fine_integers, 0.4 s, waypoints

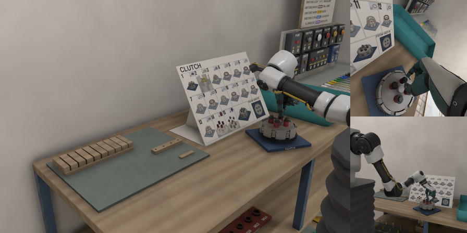R 503 -413 102, 0 0 -100, 17 -98 0, 8, tips 10 30 124, 15 62 124, 6 45 63, -10 43 56, -22 41 51. Base. Camera -14 593 512, 68 -63 -37, -68 -73 -1
50282,-41252,10237,-31290,-2758,-7,800,956,3038,12353,1548,6157,12438,650,4521,6281,-974,4315,5599,-2158,4138,5125,0,0,0

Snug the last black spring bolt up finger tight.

49683,-39455,11244,-29498,-10730,28,942,1356,2936,12453,1552,6309,12513,650,4471,6731,-973,4061,6083,-2111,3923,5506,2,-5,3
